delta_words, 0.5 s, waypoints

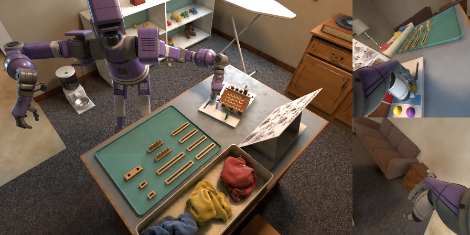R -694 814 675, 0 100 0, -41 0 -91, 34, tips 15 22 125, 24 71 126, 6 71 125, -10 40 66. L 226 960 1004, -3 100 -4, 13 5 99, 9, tips 15 -34 124, 24 -59 125, 6 -59 125, -10 -43 56. Base. Camera 1816, 0 76 65, 100 1 0

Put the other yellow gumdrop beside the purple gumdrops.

R right 0 open 1t500500500i500500500m500500500r500500499 L down 2 close 9t500500500i500500500r500500500 B500500500
